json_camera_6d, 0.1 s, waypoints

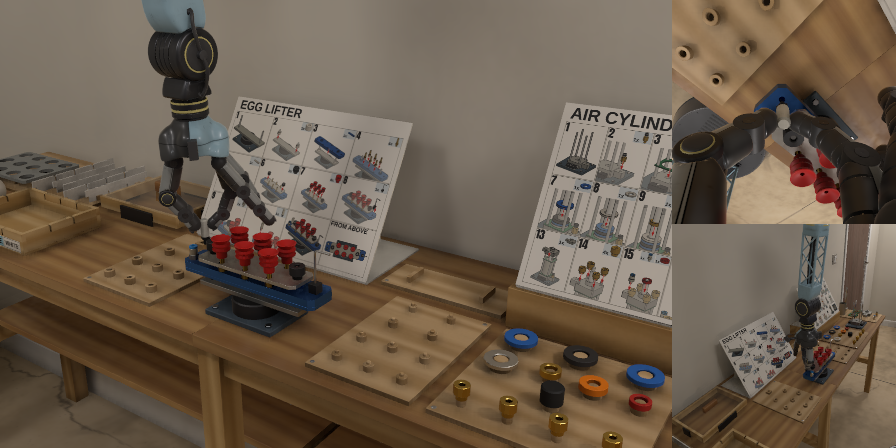R -224 -10 1302, 5 93 37, 99 -10 11, 9, tips 0 -18 176, 30 95 177, 0 14 178, -30 108 170. Base. Camera 1381, -1 -93 -36
{"arm": {"position": [-0.224, -0.010, 1.302], "rotation": [-0.143, -0.359, 0.923, 0.988, -0.103, 0.113], "gripper": 0.009, "thumb": [0.000, -0.018, 0.176], "index": [0.030, 0.095, 0.177], "middle": [0.000, 0.014, 0.178], "ring": [-0.030, 0.108, 0.170]}, "base": [0.000, 0.000, 0.000]}

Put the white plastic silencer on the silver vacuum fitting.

{"arm": {"position": [-0.224, -0.004, 1.305], "rotation": [-0.133, -0.364, 0.922, 0.990, -0.102, 0.102], "gripper": 0.000, "thumb": [0.000, -0.009, 0.173], "index": [0.030, 0.096, 0.176], "middle": [0.000, 0.002, 0.173], "ring": [-0.030, 0.109, 0.170]}, "base": [0.000, 0.000, 0.000]}
